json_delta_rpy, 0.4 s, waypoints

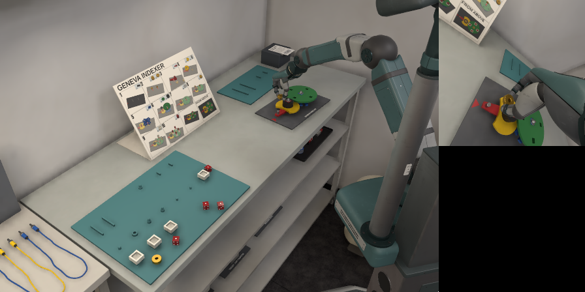R 705 173 104, 1 -8 -100, 94 34 -1, 12, tips 15 28 124, 15 65 125, 7 44 63. Base. Camera -690 740 960, 78 -17 -60, -22 -98 -1

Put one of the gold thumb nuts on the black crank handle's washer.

{"arm": {"position": {"x": 26.8, "y": -46.8, "z": -10.1}, "rotation": {"roll": 0.0, "pitch": -0.2, "yaw": -3.9}, "grip": 0.00, "thumb": {"thumb_x": 1.1, "thumb_y": 14.2, "thumb_z": -3.6}, "index": {"index_x": 2.1, "index_y": -13.8, "index_z": -4.1}, "middle": {"middle_x": 0.0, "middle_y": 0.1, "middle_z": 0.0}}}
